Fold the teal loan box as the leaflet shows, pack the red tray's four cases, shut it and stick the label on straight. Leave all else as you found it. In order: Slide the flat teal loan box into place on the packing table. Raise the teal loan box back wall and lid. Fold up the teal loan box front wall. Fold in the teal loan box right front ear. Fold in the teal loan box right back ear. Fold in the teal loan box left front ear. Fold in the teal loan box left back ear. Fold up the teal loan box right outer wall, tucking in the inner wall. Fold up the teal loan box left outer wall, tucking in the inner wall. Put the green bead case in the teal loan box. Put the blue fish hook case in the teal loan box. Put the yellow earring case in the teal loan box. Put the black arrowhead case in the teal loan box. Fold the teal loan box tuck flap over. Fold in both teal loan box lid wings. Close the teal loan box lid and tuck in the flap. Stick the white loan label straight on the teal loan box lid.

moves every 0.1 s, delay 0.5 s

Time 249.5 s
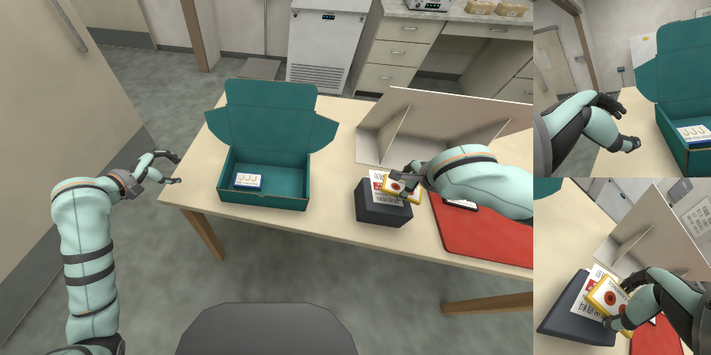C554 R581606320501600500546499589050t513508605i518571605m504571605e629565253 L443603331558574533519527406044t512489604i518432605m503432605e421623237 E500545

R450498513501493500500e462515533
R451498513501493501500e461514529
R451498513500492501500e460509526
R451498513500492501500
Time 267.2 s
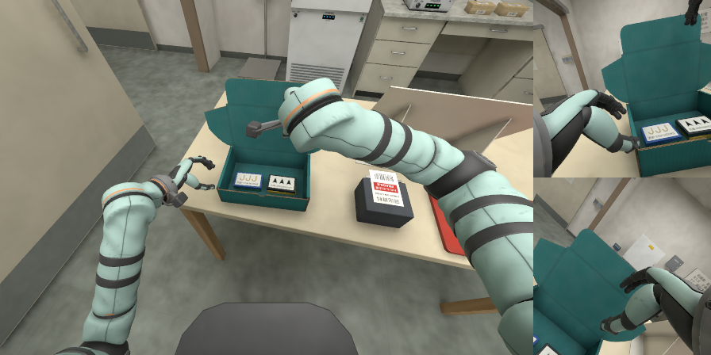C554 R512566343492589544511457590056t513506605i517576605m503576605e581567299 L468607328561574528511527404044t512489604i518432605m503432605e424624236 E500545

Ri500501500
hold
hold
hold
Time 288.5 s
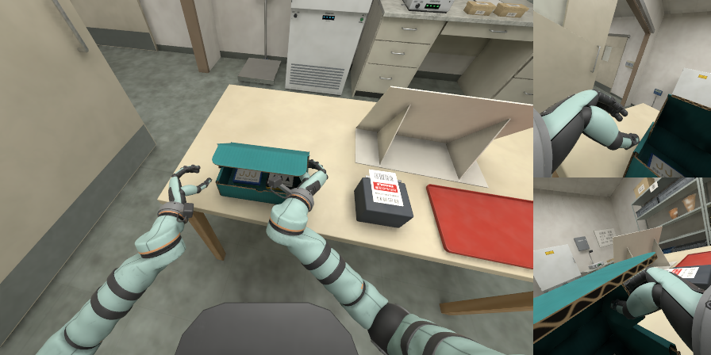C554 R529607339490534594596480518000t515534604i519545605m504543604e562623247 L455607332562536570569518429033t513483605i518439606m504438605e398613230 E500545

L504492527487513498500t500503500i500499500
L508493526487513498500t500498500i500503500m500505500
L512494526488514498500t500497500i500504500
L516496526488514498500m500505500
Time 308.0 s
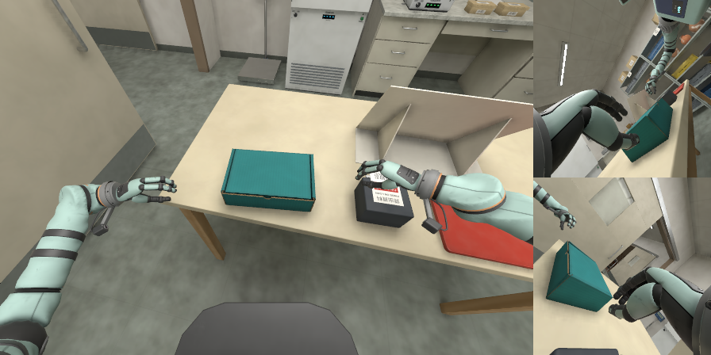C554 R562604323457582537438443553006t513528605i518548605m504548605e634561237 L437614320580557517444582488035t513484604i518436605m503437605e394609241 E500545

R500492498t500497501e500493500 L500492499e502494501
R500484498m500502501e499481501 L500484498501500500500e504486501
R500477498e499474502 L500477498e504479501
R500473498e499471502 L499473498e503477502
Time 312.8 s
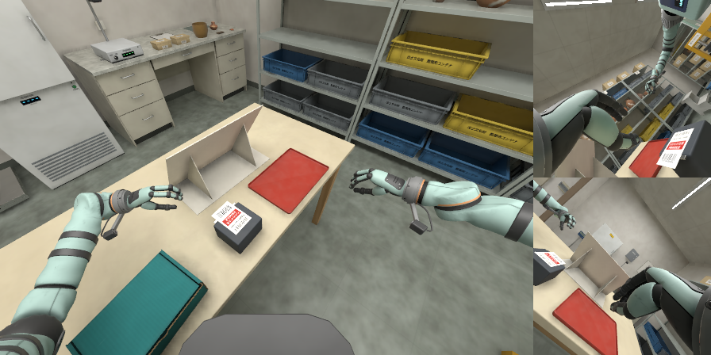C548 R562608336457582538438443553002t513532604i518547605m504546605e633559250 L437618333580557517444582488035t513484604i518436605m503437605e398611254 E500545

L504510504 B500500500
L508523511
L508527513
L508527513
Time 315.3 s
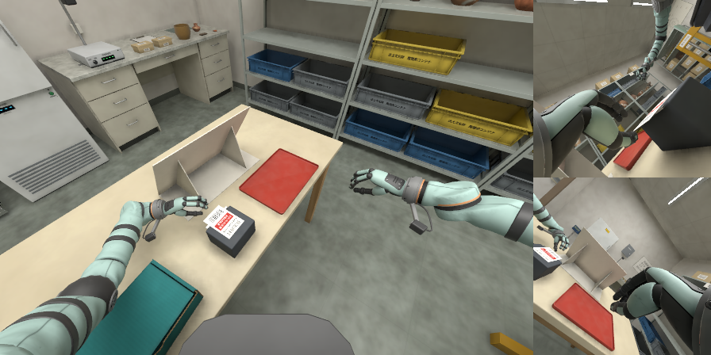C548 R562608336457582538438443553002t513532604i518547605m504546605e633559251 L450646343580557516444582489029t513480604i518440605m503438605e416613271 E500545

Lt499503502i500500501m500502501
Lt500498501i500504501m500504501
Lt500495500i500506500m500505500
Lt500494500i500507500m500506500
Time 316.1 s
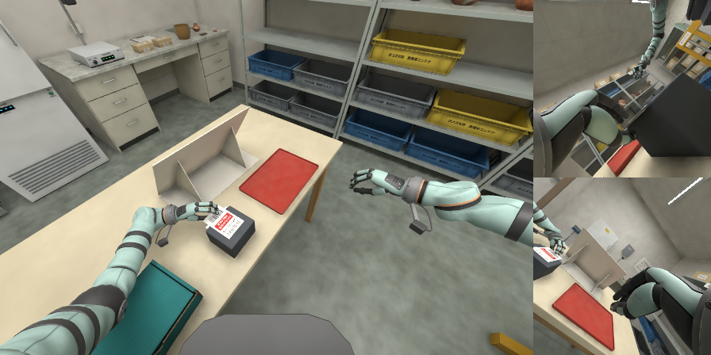C548 R562608336457582538438443553002t513532604i518547605m504546605e633559251 L456648341580557517444582488019t513476605i518445606m503444606e418616267 E500545

L499497499m500504500
L499489499t500491497i499509497m500503498
L498479499t501482494i499513496m500504497
L494469499t502479491i499515494m501506496
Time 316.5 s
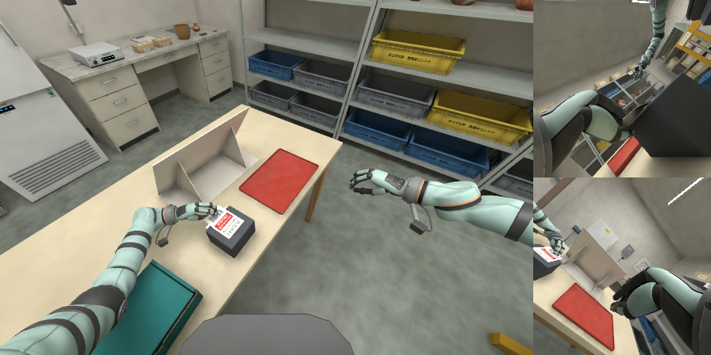C548 R562608336457582538438443553002t513532604i518547605m504546605e633559251 L456648341580557517444582488007t513471605i518452606m503451606e418616267 E500545

L490463498
L490461497t502484493i500514494m500506497
L490463498i502515493
L494477498
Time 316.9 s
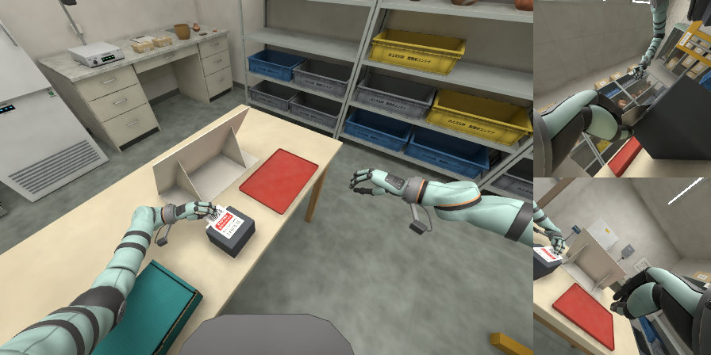C548 R562608336457582538438443553002t513532604i518547605m504546605e633560251 L456644341580557517444582488000t513468604i518457605m503454606e417617265 E500545

Lm501504498
hold
L500498500
hold
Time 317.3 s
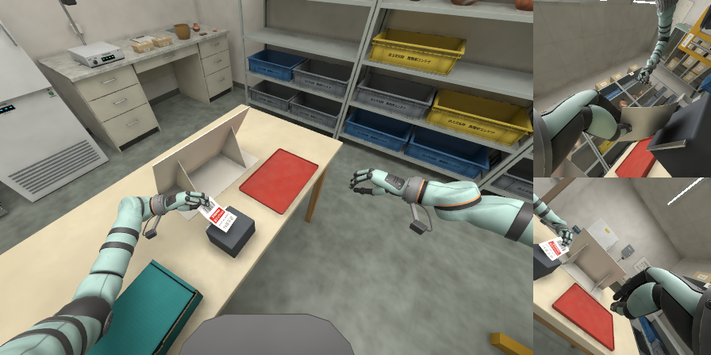C548 R562608336457582538438443553002t513532604i518547605m504546605e633560251 L452629340580558517443582488000t512465603i515458605m503456604e411616262 E500545

hold
L501485494
L503472489499499502500
L509472491498496507500
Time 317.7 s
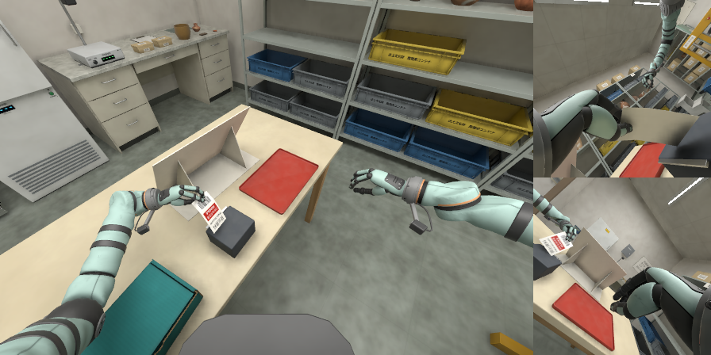C548 R562608336457582538438443553002t513532604i518547605m504546605e633560251 L452625340580557517444582488000t512465603i517458605m504456604e410616261 E500545

L514477495496492511500
L516483499495490513500
L516489502495489513500
L515491502496489514500
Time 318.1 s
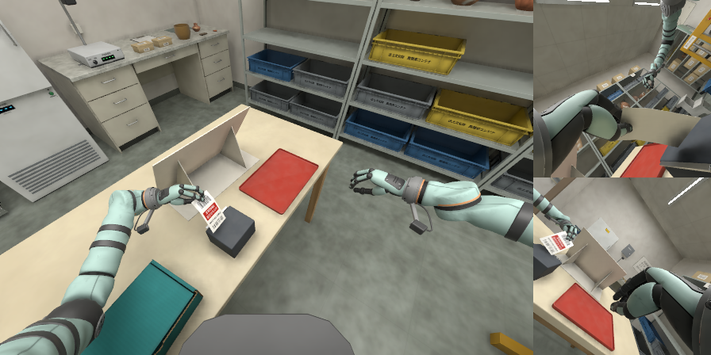C548 R562608336457582538438443553002t513532604i518547605m504546605e633559251 L452621339580558517443581488000t512465603i517459605m504456604e409616258 E500545

L515491502496490514500
L516491502495490514500
L516492502495489514500
L516492503496488514500t504484493e502494516
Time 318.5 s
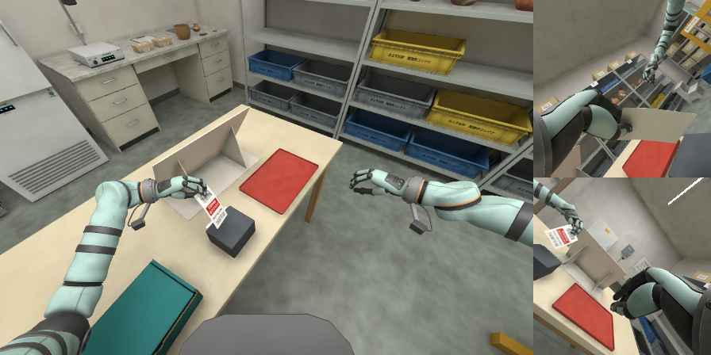C548 R562608336457582538438442553002t513532604i518547605m504546605e633560251 L458613338565572522432569475000t512465603i517459605m504455604e406616256 E500545

L517492504497488514500e507495520
L518493504499488513500e511496521
L518493504501487513500e515498520
L518494505504487512500e521501517
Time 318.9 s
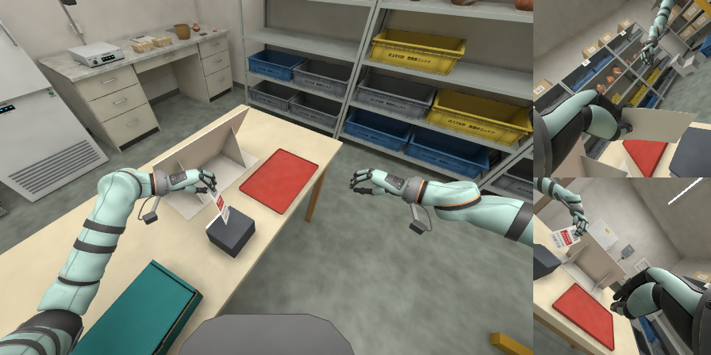C548 R562608336457582538438443553002t513532604i518547605m504546605e633560251 L464610339544586525424550459000t512465603i517459605m504455604e403612260 E500545

L518496506507487510500
L517497506510487508500
L516498505512488507500
L515500505514489506500
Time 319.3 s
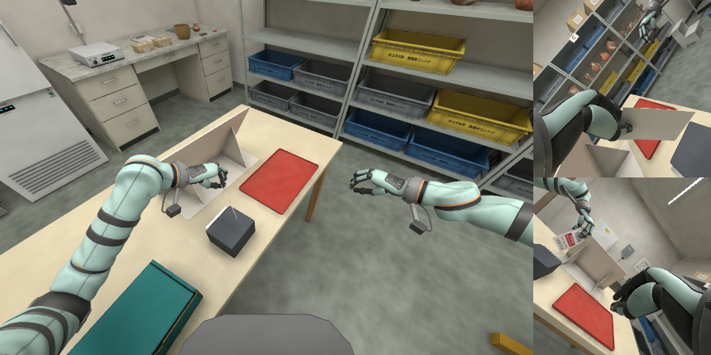C548 R562608336457582538438443553002t513532604i518547605m504546605e633559251 L472608341520594528424533443000t512465603i517459605m504455604e407611268 E500545

L513502505516491504500
L511504505517492502500
L510504505517493502500
L510504505517494502500i499515493m500503499
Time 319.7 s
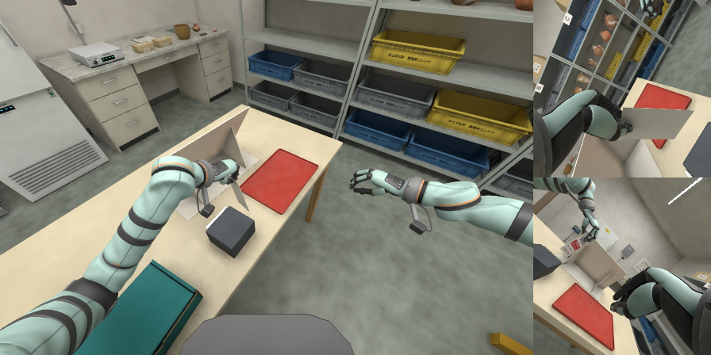C548 R562608336457582538438443553002t513532604i518547605m504546605e632560251 L479607345499591541433530432000t512465603i517459605m504455604e419614271 E500545

L510505505518494501500e507506490
L509505505518494501500e508506491
L509504505518494501500e511506492
L509504505518493501500e511504496
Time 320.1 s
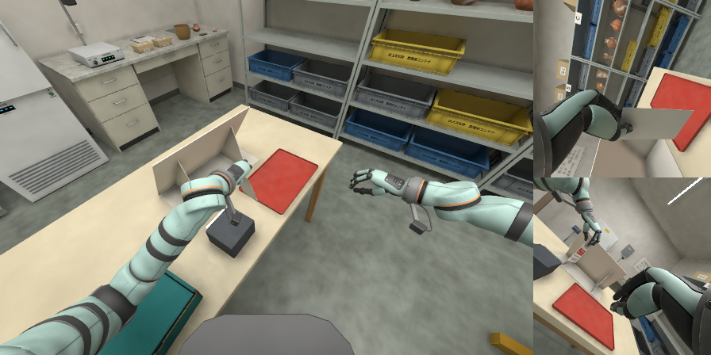C548 R562608336457582538438443553002t513532604i518547605m504546605e632560251 L485608348488579560441543432000t512465603i517459605m504455604e425618266 E500545

L509504505517494501500e507499503
L505501503511497501500e502498505
L500499500
hold
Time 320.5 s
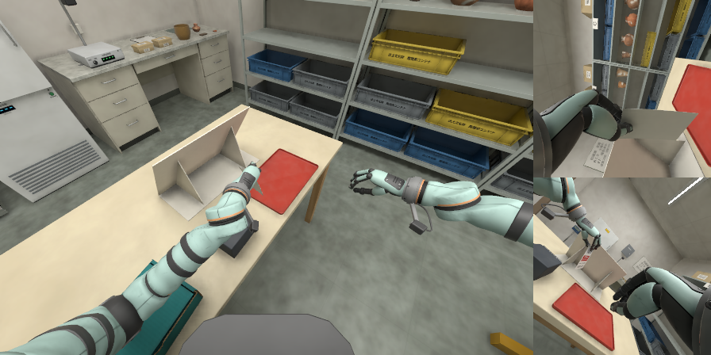C548 R562608336457582538438443553002t513532604i518547605m504546605e632560251 L489609352480560577446559440000t513465604i518459605m504455605e429621262 E500545

Lt505484494i498514493m500505498
L499498499
hold
R499498500
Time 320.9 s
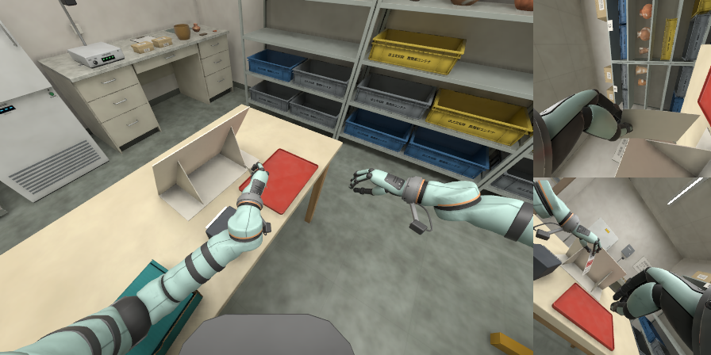C548 R562608336457582538438443553002t513532604i518547605m504546605e632560251 L492611354474544586449570449000t513465604i518459605m504455605e431621263 E500545

R498497503502501501500
R496495510504503501500
R495494517506506501500e496512508
R495494522507509502500e495517508
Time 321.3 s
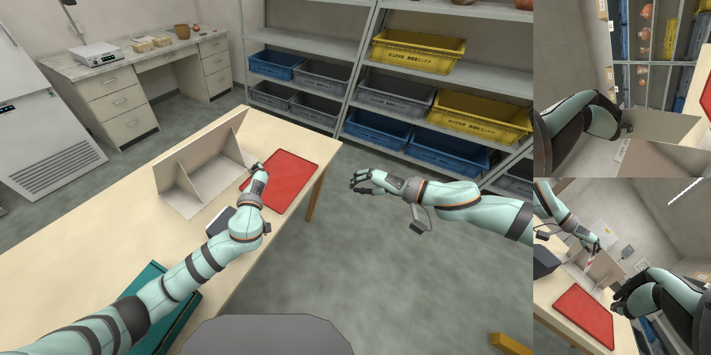C548 R562608336457582538438442553002t513532604i518547605m504546605e632559251 L492610354474544586449570449000t513466604i517459605m504455605e431621263 E500545

R496495525507510501500e493523508
R495499526505511499500e490527510
R494504525502511498500e487531511
R491510521499508497500e484533512
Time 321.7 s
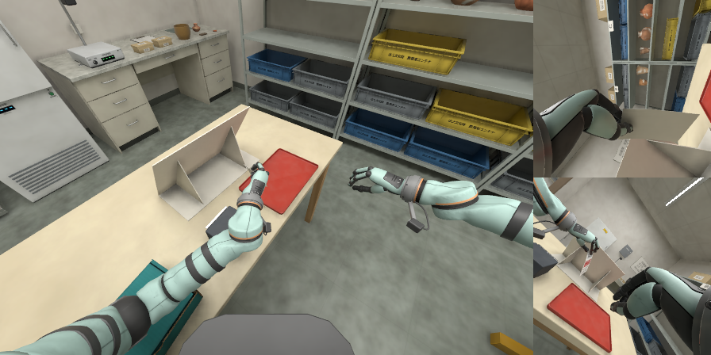C548 R561606340457580543440440553002t513532604i518547605m504547605e631563253 L492610354474544586449570449000t513466604i517459605m504455605e431621263 E500545

R485515513495504496500e482534511
R479517506493499496500e480533510
R474516499492494497500e479531509
R469512494493489498500e478528509
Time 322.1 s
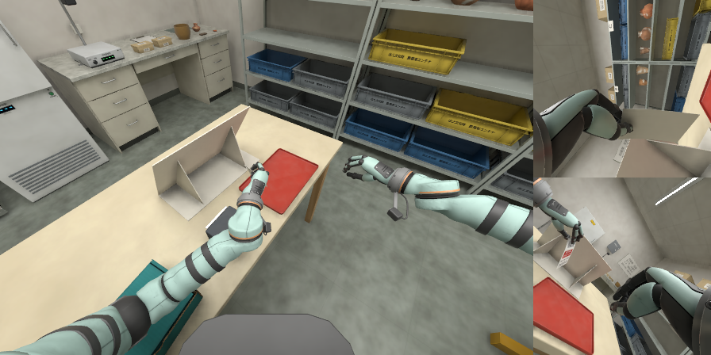C548 R560606352464575555449435556002t513532604i518547605m504547605e627574257 L492610354474544586449570449000t513466604i517459605m504455605e431621263 E500545

R467507490495485500500e479524508
R468501488497484503500e481519507 Lt506484493i499515492m500504498
R472497488499486504500e484516505
R478496489501488504500e487512504
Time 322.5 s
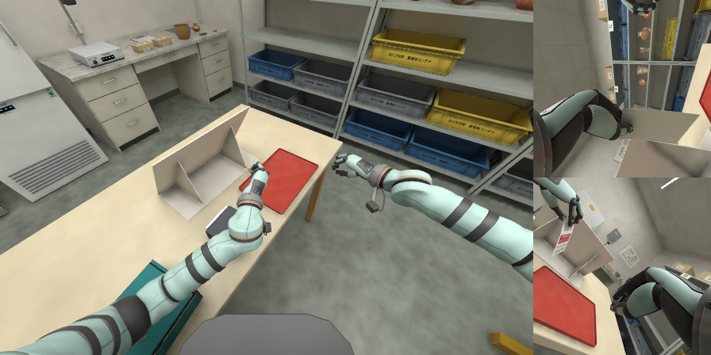C548 R553614357470582549447443562002t513532604i518547605m504547605e619588262 L492610354474544586449570449000t513466604i517459605m504455605e431621263 E500545

R485496492501492503500e491508503
R492496496501496501500
hold
hold
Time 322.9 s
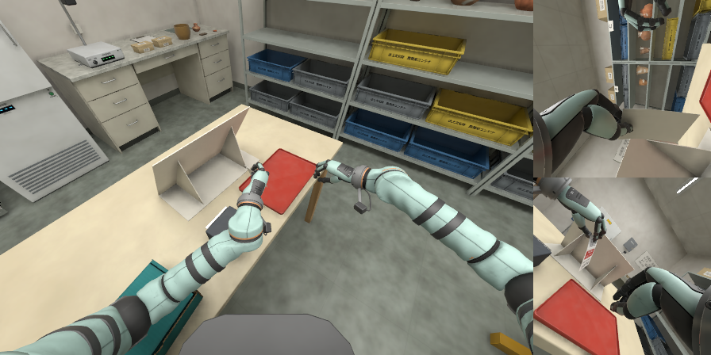C548 R539617353459584536435446553002t513532604i518547605m504547605e611597265 L493611354474544586449570449000t513466604i517459605m504455605e431621263 E500545

hold
B500500501
B500498505
B500495512
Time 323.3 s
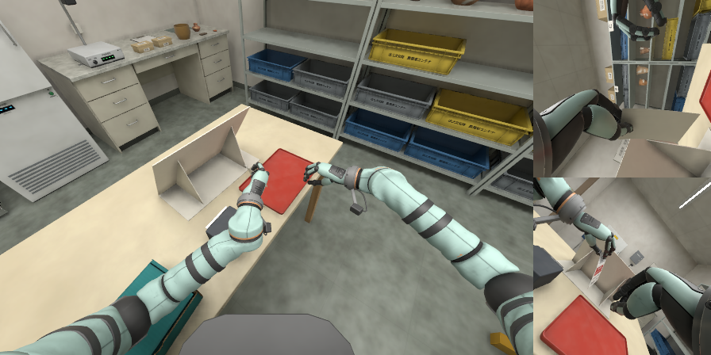C548 R533616350453582532432443545002t513532604i518547605m504547605e609599265 L493610354474544586449570449000t513466604i517459605m504455605e431621263 E500545

B500492518
B500490524
B500487531
B500485537
B500483543
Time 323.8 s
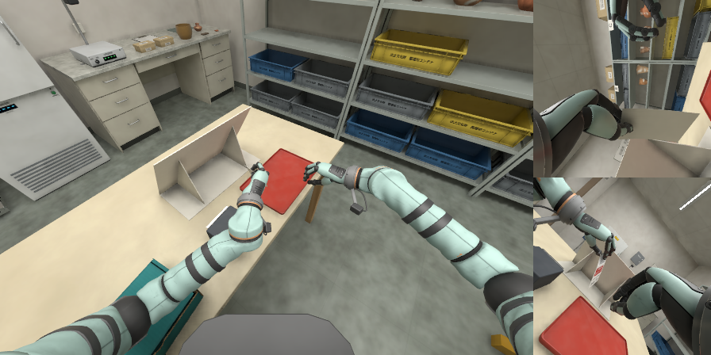C548 R534616350453582532432443546002t513532604i518547605m504547605e609599266 L493610354474544586449570449000t513466604i517459605m504455605e432621263 E500545

B500480548
B500478553
B501476558
B501474563
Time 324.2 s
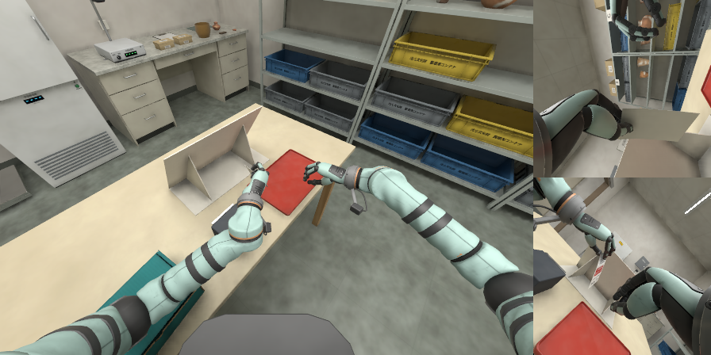C548 R534616350453582532432443546002t513532604i518547605m504547605e609599266 L493610354474544586449570449000t513466604i517459605m504455605e431621263 E500545

R500499499 B501473567
B501472570
B501470574
B501469577
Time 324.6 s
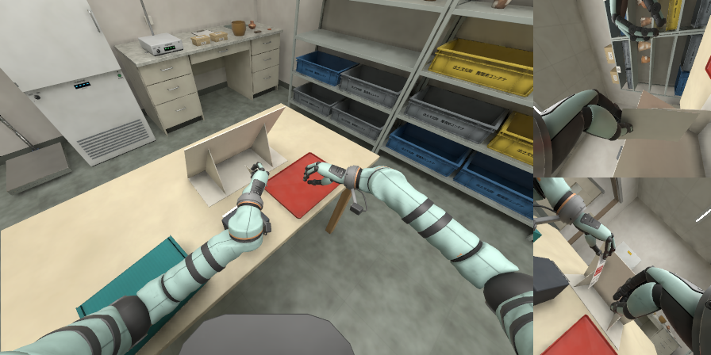C548 R534616350453582533432443545002t513532604i518547605m504547605e609599266 L493610354474544586449570449000t513466604i517459605m504455605e432621263 E500545

B501468579
B501467580
B501466582
B502466582
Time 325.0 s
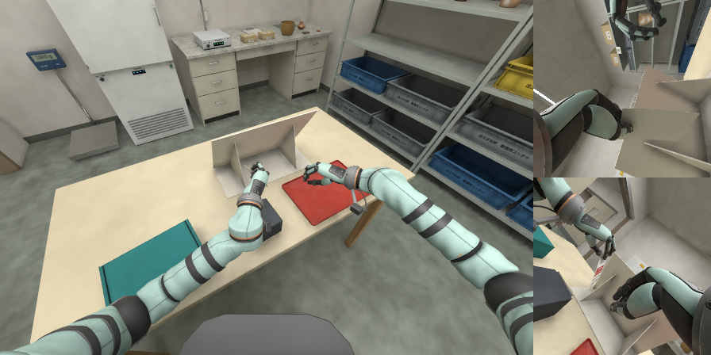C548 R534616350453582532432443546002t513532604i518547605m504547605e609599266 L493610354474544586449570449000t513466604i517459605m504455605e432621263 E500545

B502466582
R499499500 B501467582
B501467582
B502467580
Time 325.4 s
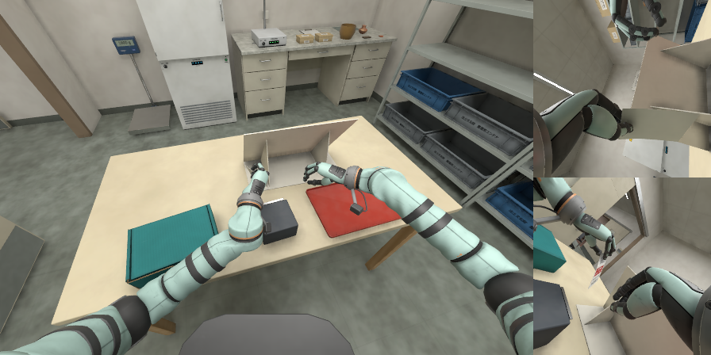C548 R534616350453582532432443546002t513532604i518547605m504547605e609599266 L493610354474544586449570449000t513466604i517459605m504455605e431621263 E500545

B502468578
B501469576
B501470573
B501471570
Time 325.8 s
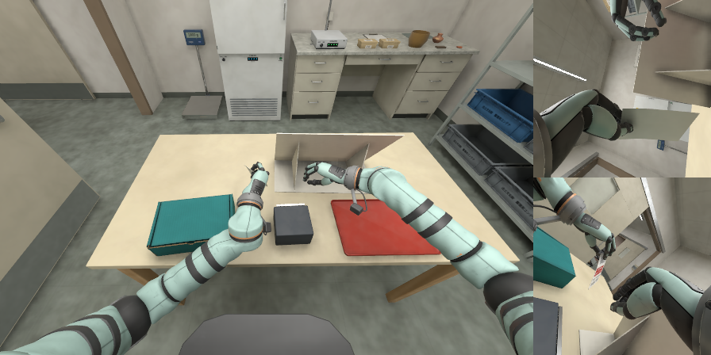C548 R533616350453582532432443546002t513532604i518547605m504547605e609599266 L493610354474544586449570449000t513466604i517459605m504455605e431621263 E500545

B501473566
B501475562
B500477558
B500479553
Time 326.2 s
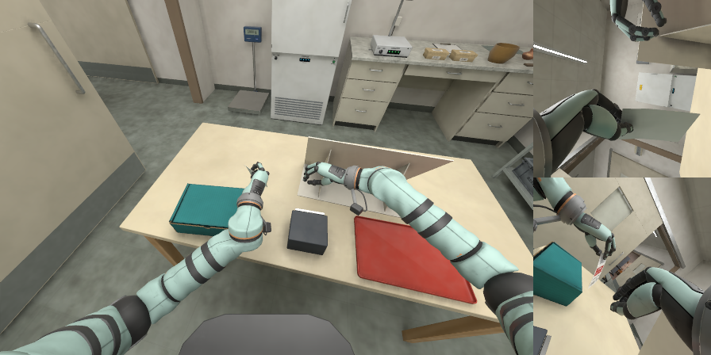C548 R533616350453582532432443546002t513532604i518547605m504547605e608599266 L492610354474544586449570449000t513466604i517459605m504455605e431621263 E500545

B500480547
B500483542
B500485536
B500487530
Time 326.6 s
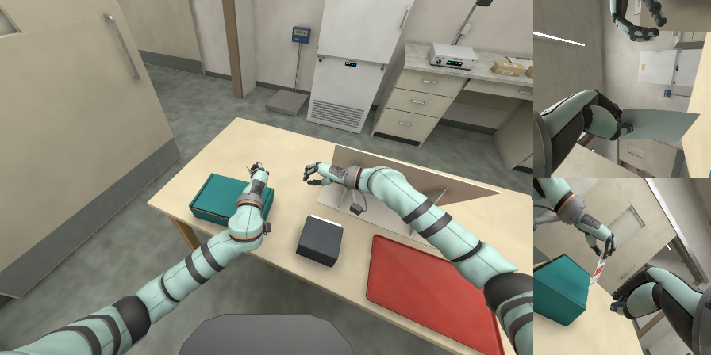C548 R533616350453582532432443546002t513532604i518547605m504547605e608599265 L492610354474544586449570449000t513466604i517459605m504455605e431621263 E500545

B500491523
B500493517
R498498499500500500500 B500495511
hold
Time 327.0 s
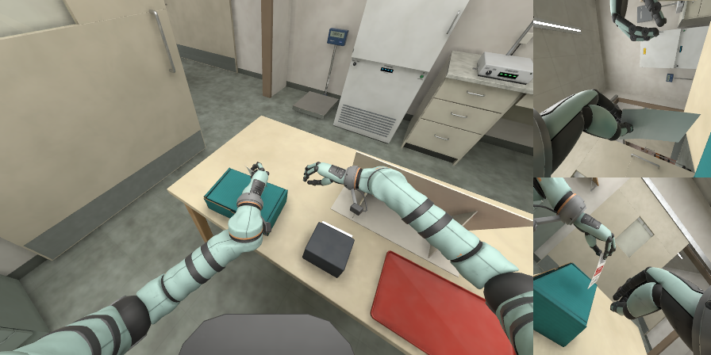C548 R533616350453582532432443546002t513532604i518547605m504547605e608599266 L492610354474544586449570449000t513466604i517459605m504455605e431621263 E500545

hold
Lt506485493
hold
hold
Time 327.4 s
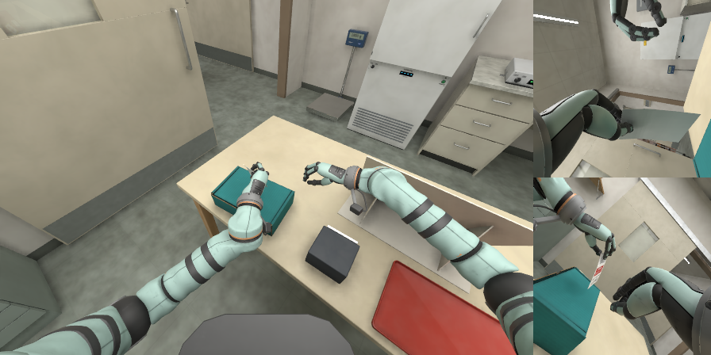C548 R533616350453582532432443546002t513532604i518547605m504547605e609599265 L492610354474544586449570449000t513466604i517459605m504455605e431621263 E500545

hold
R486508506500499500500 L501506506500497494500
R473518514500498500500 L502514513500494488500
R469521517500497500500 L502517515499494487500
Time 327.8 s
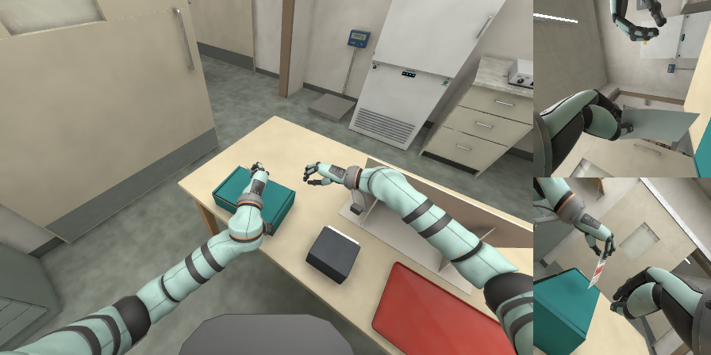C548 R534616350453582532432443546002t513532604i518547605m504547605e609599265 L493610354474544586449570449000t513466604i517459605m504456605e431621263 E500545

R469521517500497500500 L502518514499495488500
R470521516500498499500 L502519508500496492500
R472518514500498499500 L501519502500498497500
R482510507 L496519494500500499500
R493502501 L492518487
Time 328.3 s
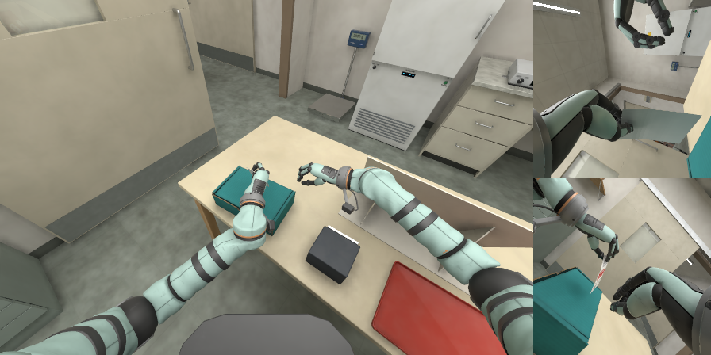C548 R526621355452582531431443544002t513532604i518547605m504547605e599603272 L493615358474547584461575446000t513466604i517459605m504456605e438622263 E500545

L491518484
L491520485
L493521488e493502493
L494519492e495501497
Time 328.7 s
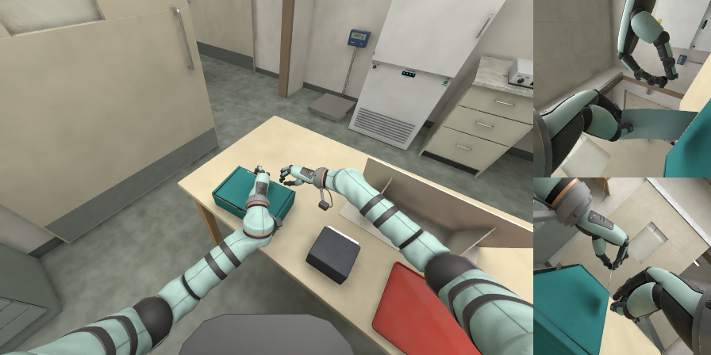C548 R514631361450582528429443542002t513532604i518547605m504547605e588605277 L494624361475550583471578444000t513466604i517459605m504456605e441622261 E500545

L496515495
L498510497
L499504498
Lt504485494
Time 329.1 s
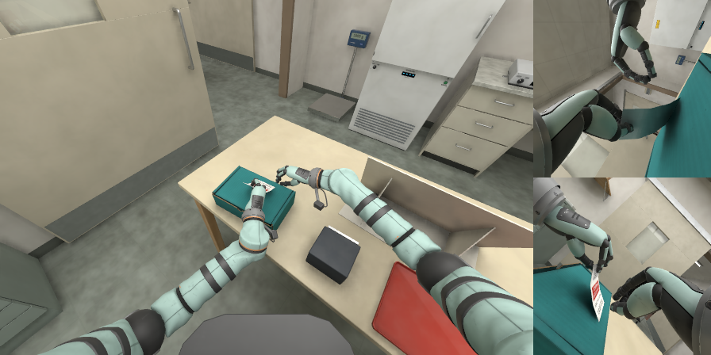C548 R514631362451582529429443542002t513532604i518547605m504547605e587605278 L491634355475550583471578445000t514466604i517459605m504456605e438624256 E500545

hold
hold
hold
hold
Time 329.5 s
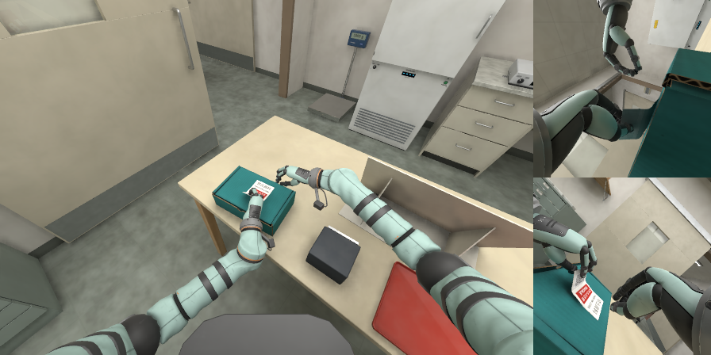C548 R514631362451582529429443542002t513532604i518547605m504547605e587605278 L489640353475550583471578444000t514466604i517459605m504456605e437624255 E500545

R499499499
hold
R499498499
hold
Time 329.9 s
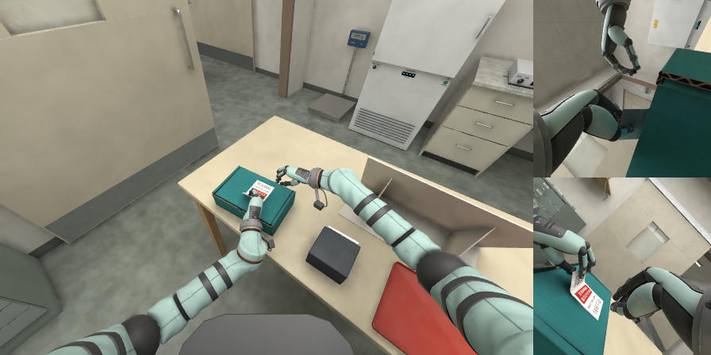C548 R514631362451582529429443542002t513532604i518547605m504547605e587605278 L489640353475550583471578444000t514466604i517459605m504456605e437624255 E500545

hold
R482508509
R466517519
R464520520
R470520515
R482518507
R494515501
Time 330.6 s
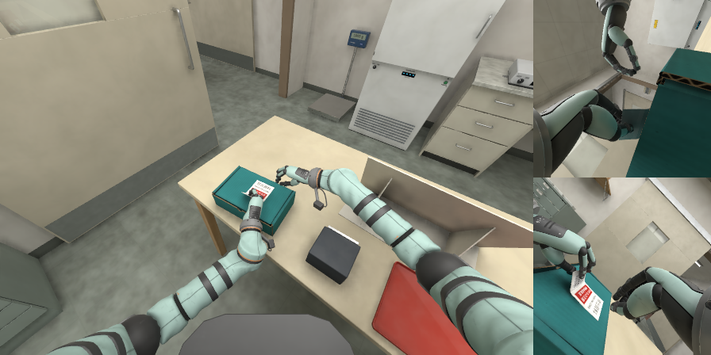C548 R510633364451582529429443542002t513532604i518547605m504547605e583606280 L489640353475550583470578444000t513466604i517459605m504456605e437624255 E500545

R500508499
Lt503488496i499511495m500502499
Rt500495502 Lt501496499i500504499m500501500
R499501500t500493502 Lt500501500i499499500m500499500
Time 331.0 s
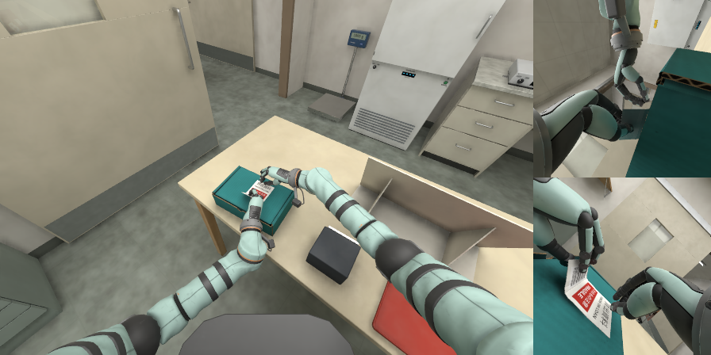C548 R499642371451582528429443542002t513532604i518547605m504547605e567605285 L490640353475550583471578444000t514466604i517459605m504456605e437624255 E500545

Li498498500m500499500
Rt499491503 Lt500502500i499497500m500498500
R499501499t499490503 Lt500502499i500496500m500497500
Rt499489503 Lt500505500i500489501m500493500
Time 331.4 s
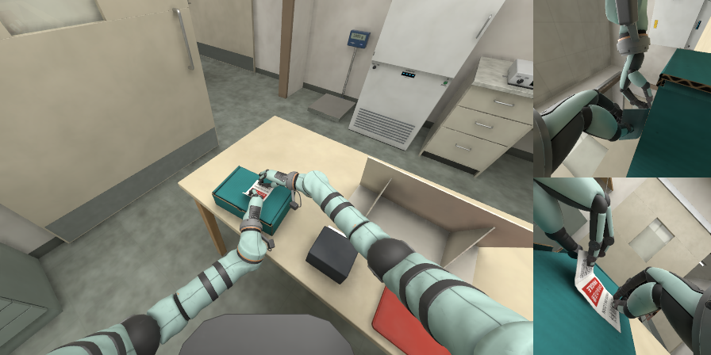C548 R498644371451582529429443542000t513537603i518547605m504547605e565606286 L489640353475550583471578444000t514467604i520460605m504456605e437624256 E500545

Rt499489503 Lt500508500i500483500m500492500
Rt499488503 Lt500509500i500486500
Rt499487503 Lt499507500i500494499
Rt499487503 Lt499506500i500498500m500497500
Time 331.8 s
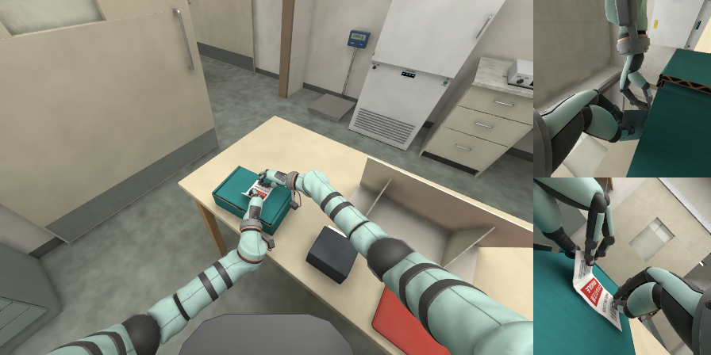C548 R498644371451582529429443542000t513536603i518547605m504547605e565605286 L489640353475550583471578444001t513470604i517459605m504454605e437624256 E500545

Rt499486503 L499497498t499509500i500496500m500494500
Rt499485503 L497495496t499507500i500497500m500496500
Rt498485503 L493494489t499507499i500496500m500496500
Rt497484503 L489495480
